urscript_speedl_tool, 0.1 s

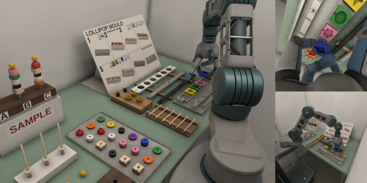R 344 513 1041, 8 100 5, -65 2 76, 36, tips 0 -28 158, 129 0 133, 0 27 159, 23 0 99. Base. Camera 1434, 2 52 85, 100 -4 0

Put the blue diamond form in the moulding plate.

speedl(in_tool([-0.027, 0.005, 0.029, 0.00, 0.00, 0.00]), a=5)
rq_move(221)
set_thumb([0.000, 0.000, 0.000])
set_index([0.000, 0.000, 0.000])
set_middle([0.000, 0.000, 0.000])
set_ring([0.000, 0.000, 0.000])
set_base([0.000, 0.000, 0.00])
